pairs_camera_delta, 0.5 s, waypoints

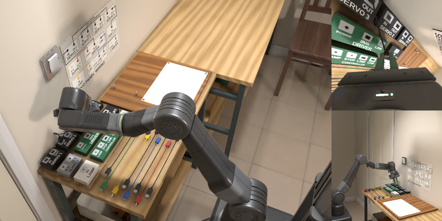R -273 28 1284, 11 28 95, -30 -91 30, 14. Base. Camera 1045, 1 -69 -72

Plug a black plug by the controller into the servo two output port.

position x=-28 y=-21 z=+14 rotation rx=-7.5 ry=-11.6 rz=+30.6 grip=-14 | base forward=+0 left=+0 turn_left=+0.0
